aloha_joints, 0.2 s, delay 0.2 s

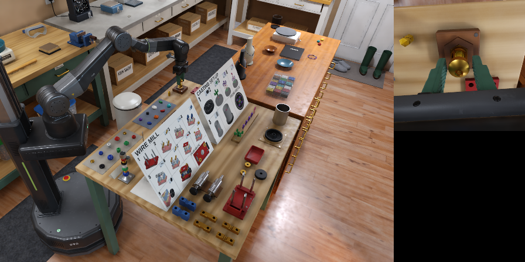R joints -29 67 34 0 79 69, 731 292 69, 0 0 -100, 63 77 0, 37. Torso joints 478. Base. Camera 468 -1245 1064, 18 72 -67, 98 -20 5
[-0.514, 1.173, 0.589, -0.008, 1.373, 1.200, 0.33, 0.478, 0.000, 0.000, 0.000]

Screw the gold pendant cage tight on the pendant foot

[-0.516, 1.175, 0.585, -0.013, 1.379, 0.256, 0.33, 0.478, 0.000, 0.000, 0.000]
